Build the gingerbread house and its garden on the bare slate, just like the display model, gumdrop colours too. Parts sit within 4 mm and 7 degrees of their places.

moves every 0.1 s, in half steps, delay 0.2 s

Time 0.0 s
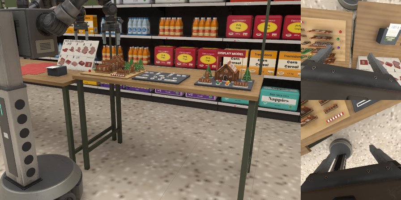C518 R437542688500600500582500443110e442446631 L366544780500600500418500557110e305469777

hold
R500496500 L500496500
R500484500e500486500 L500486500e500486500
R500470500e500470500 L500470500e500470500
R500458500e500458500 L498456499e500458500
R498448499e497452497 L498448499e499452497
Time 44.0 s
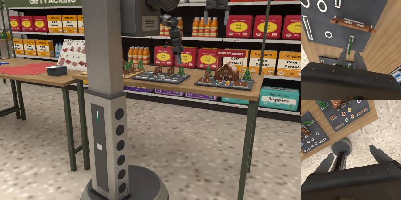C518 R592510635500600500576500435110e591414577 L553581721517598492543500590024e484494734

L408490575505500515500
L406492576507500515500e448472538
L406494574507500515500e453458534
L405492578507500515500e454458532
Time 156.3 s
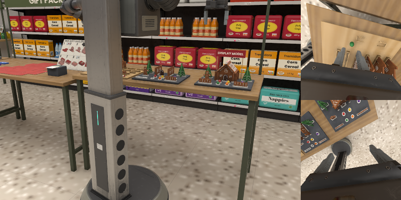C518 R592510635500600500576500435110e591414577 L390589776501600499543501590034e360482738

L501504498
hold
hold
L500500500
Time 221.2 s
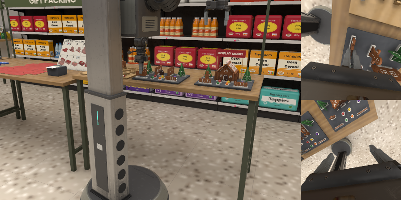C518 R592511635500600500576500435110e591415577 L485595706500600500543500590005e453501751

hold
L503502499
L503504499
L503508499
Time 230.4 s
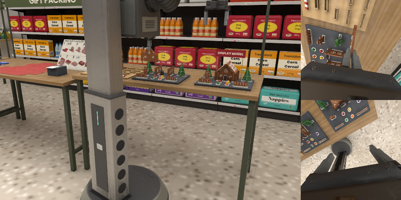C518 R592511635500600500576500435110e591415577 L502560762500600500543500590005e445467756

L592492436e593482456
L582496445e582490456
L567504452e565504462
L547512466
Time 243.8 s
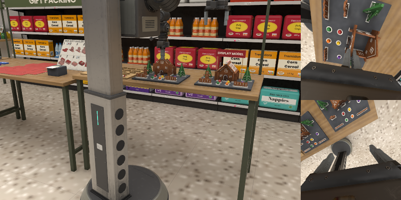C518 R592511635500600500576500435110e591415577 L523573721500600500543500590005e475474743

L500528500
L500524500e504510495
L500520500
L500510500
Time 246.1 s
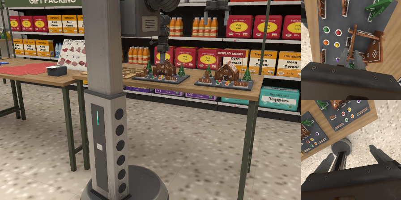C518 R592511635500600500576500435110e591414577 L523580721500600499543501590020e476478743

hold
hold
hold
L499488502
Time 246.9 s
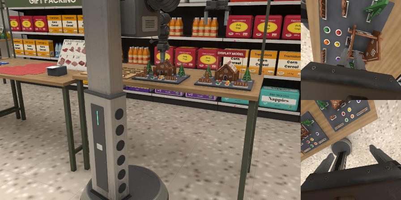C518 R592511635500600500576500435110e591414577 L523576721500600500543500590020e476476743

L465484521
L439494539501500503500
L417498552e428486539
L403502560500500504500e419486540
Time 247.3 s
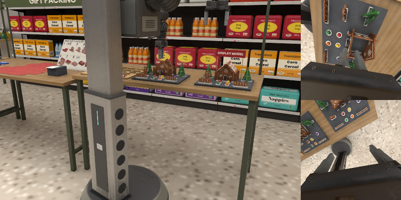C518 R593511634500600500576500435110e591414577 L519571724499600500543500590024e472472745

L398504563500500504500e408490541
L399504565e409496533
L402508564503500503500e406498529
L402508562502500505500e413498523
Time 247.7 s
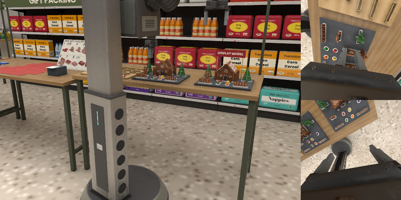C518 R592510635500600500576500435110e591414577 L499572737497600501543500590024e456470753

L402506564e408498519
L402506562500500504500e396514517
L403506560503500503500
L402504562503500503500
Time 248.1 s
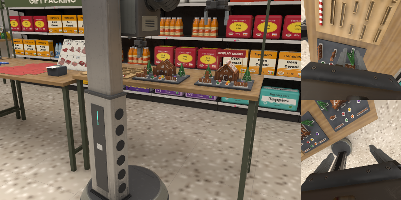C518 R592511635500600500576500435110e591414577 L479573750495600502543500590024e436469759

L402504562502500505500
L403506560
L401506559503500503500e410516490
L403508560503500503500
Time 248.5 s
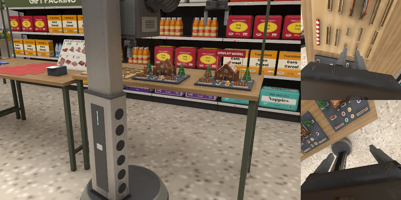C518 R592510635500600500576500435110e591415576 L458574763492600504543500590024e416472760

L401512561502498505500
L405512561
L413510557503500503500
L430510545e458514487
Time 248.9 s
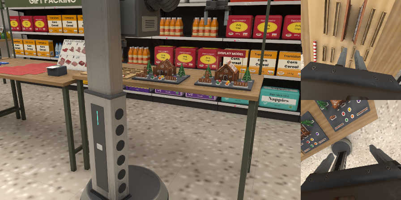C518 R592511635500600500576500435110e591414577 L438576775489599504543500590024e398475757

L450512533503500503500e474518490
L472514519e489512496
L488516508
hold
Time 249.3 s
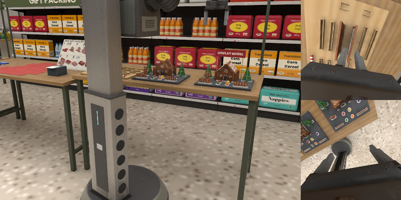C518 R592510635500600500576500435110e591414577 L425579784488599506543500590024e389477755

L501504498
hold
hold
hold
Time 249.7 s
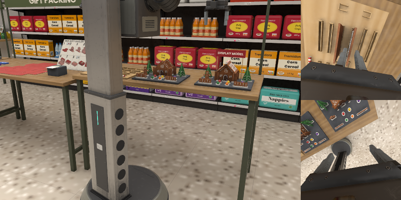C518 R592511635500600500576500435110e591415577 L424581784488599506543500590024e389478755

L497510501
L497520501
L496530500
L497534501
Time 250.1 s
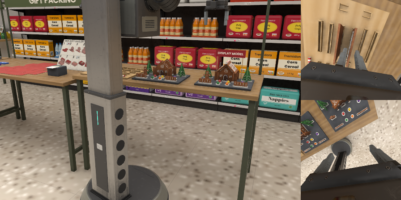C518 R592510635500600500576500435110e591415577 L424582784487599506543500590024e389479755

L497530501
L497520501
L498510499
hold
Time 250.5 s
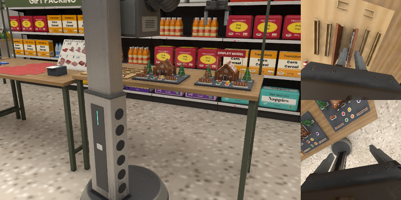C518 R592511635500600500576500435110e591415577 L423588785487599506543500590024e391482755

hold
L500500500500500500476
L500500500
hold
hold
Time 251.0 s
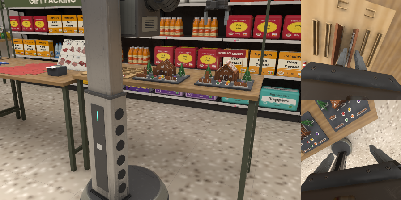C518 R592511635500600500576500435110e591415577 L423589785487599506543500590020e391483755

hold
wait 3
L500482500
L501464498
L503450497499506502500
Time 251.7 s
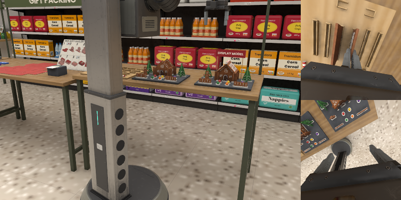C518 R592511635500600500576500435110e591415577 L423589785487599506543500590005e391483755

L509444493499514504500
L533442480497524508500
L559450468497532509500e544468514
L577462460496536511500
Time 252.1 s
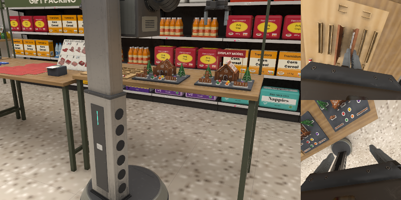C518 R592510635500600500576500435110e591415577 L424580784487599507547500588005e389478755

L588470453496538511500
L591476450496540511500
L593478451494540511500e606474514
L595480450494538511500e619464508
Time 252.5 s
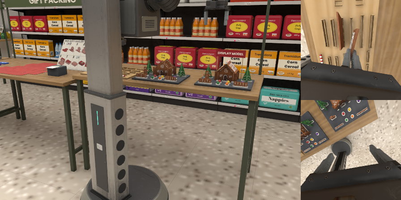C518 R592511635500600500576500435110e591414577 L438571776482598508567506574005e401473758

L597480451496538511500e619468501
L598482449497538509500e622470492
L595484450497540509500e621470483
L593484451496540511500e618474475
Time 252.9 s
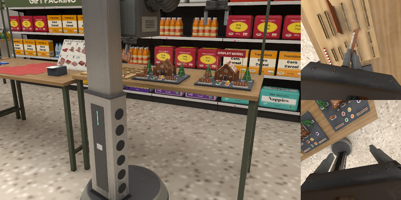C518 R592510635500600500576500435110e591415577 L457567766477597511584514552005e424467760

L595482452496538511500e619472465
L593480451497538509500e619466454
L592480453497538509500
L595482452497538509500
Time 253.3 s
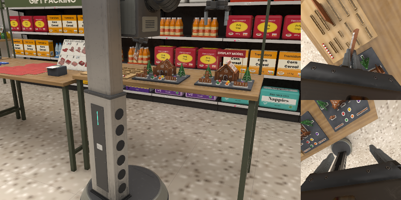C518 R592511635500600500576500435110e591415577 L477564756473595516594522526005e449462754

L595486452496538511500
L595488452496540511500
L591492455497540509500
L584502458497538509500
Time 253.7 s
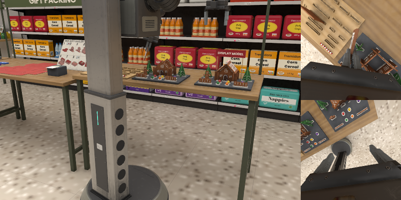C518 R592511635500600500576500435110e591414577 L497560746471593521595530499005e471458744

L575516464497536509500e574514433
L551534476497532508500
L530548488498526506500
L512546496499516504500
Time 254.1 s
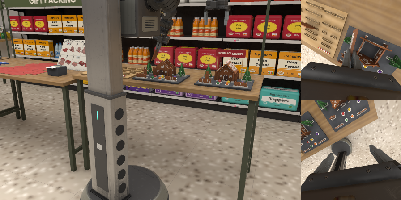C518 R592511635500600500576500435110e591415577 L515561737470592526589537473005e488460730

L504532500
L500516500
hold
hold
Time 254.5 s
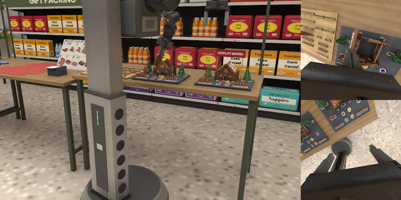C518 R592511635500600500576500435110e591415577 L519569735471591529583539461005e494467725

L498498499500502500500
hold
L499500502500500500500
L500502500
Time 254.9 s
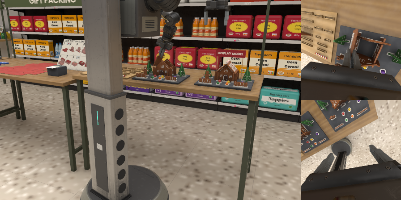C518 R592511634500600500576500435110e591415577 L519570735471591529583539461005e494467725

L503502497503502499500
L503504497505502498500
L503506499
L501510498
